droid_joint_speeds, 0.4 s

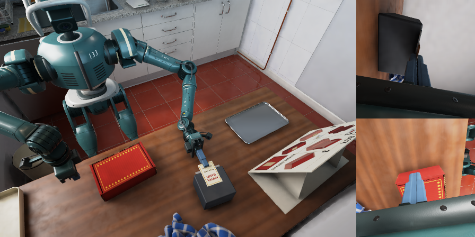R joints 118 24 -120 78 -61 78 -49, 535 -144 1000, 0 1 -100, -100 -6 0, 0. L joints 59 53 -81 86 -50 -31 36, 677 291 935, 99 -14 0, 0 0 100, 0. Torso joints 357. Base. Camera 963 12 1637, -58 32 -75, 47 88 1

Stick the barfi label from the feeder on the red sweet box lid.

[0.00, 0.00, 0.00, 0.00, 0.00, 0.00, 0.00, 1.00, 0.12, 0.04, -0.08, 0.07, 0.33, 0.05, -0.23, 1.00, 0.000, 0.000, 0.000, 0.000]
